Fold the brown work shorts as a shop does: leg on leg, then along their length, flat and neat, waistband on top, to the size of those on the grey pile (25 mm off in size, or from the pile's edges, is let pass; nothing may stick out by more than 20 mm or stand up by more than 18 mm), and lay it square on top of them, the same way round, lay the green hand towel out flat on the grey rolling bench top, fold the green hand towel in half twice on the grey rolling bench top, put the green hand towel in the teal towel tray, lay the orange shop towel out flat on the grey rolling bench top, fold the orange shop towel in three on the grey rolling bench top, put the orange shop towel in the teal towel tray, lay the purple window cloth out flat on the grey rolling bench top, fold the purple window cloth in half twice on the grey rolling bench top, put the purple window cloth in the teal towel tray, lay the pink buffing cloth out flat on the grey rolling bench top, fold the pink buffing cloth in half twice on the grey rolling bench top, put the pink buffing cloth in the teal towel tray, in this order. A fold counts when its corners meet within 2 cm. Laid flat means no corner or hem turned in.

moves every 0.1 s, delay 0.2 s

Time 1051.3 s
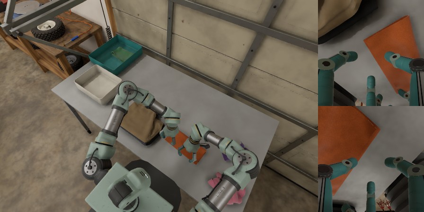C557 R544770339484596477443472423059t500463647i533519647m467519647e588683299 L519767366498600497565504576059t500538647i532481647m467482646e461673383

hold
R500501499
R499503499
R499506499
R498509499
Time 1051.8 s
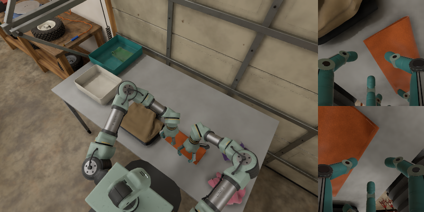C557 R544770339484596477442472424059t500463647i533519647m467519647e589683299 L519767366498600497565503576059t500538647i532481647m467482646e461673383

R498511499
R498512499
R499513498
R500513497
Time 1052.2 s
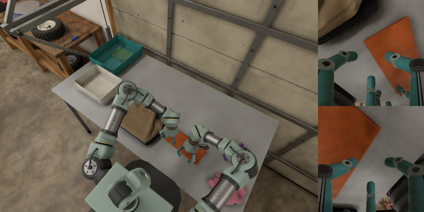C557 R544774339484596477442472424059t500463647i533519647m467519647e588686300 L519767366498600497565503576059t500538647i532481647m467482646e461673383

R503510494
R506505491
R508501488
R509499488
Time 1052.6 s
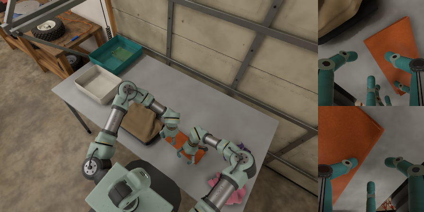C557 R544779338484596477442472424059t500463647i533519647m467519647e589688300 L519767366498600497565503576059t500538647i532481647m467482646e461673383

R509499489
R510499490
R509499490 L500499499
R509498489t500499500
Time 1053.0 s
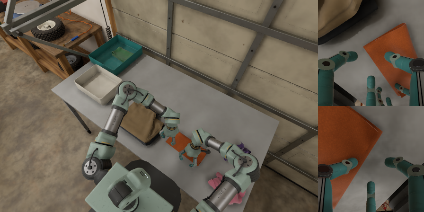C557 R547779335484596477442472424059t500463646i533519647m467519647e592688297 L519767366498600497565503576059t500538647i532481647m467482646e461673383

R509499488
R510499488
R511499488
R510497488
